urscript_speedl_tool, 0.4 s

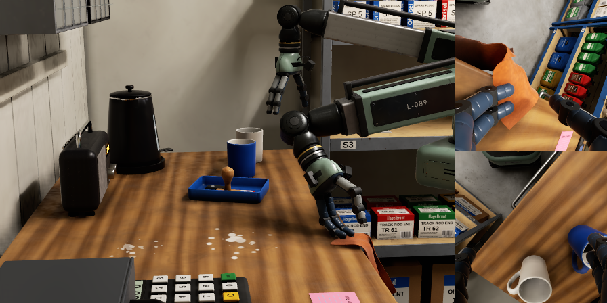R 168 302 1889, 0 100 0, -67 0 -74, 126, tips 0 -75 146, 12 74 147, -12 74 147. L 243 451 1303, 42 70 -58, 41 -72 -56, 40, tips 0 30 146, 12 -28 147, -12 -28 147. Camera 1365, 0 22 97, 100 1 0

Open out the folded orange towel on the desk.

speedl(in_tool([0.000, 0.000, 0.000, 0.00, 0.00, 0.00]), a=5) # right
rq_move(0) # right
set_thumb([0.000, 0.000, 0.000]) # right
set_index([0.000, 0.000, 0.000]) # right
set_middle([0.000, 0.000, 0.000]) # right
speedl(in_tool([-0.027, 0.014, 0.013, 0.17, 0.07, -0.10]), a=5) # left
rq_move(159) # left
set_thumb([0.000, 0.000, 0.000]) # left
set_index([0.000, 0.000, 0.000]) # left
set_middle([0.000, 0.000, 0.000]) # left
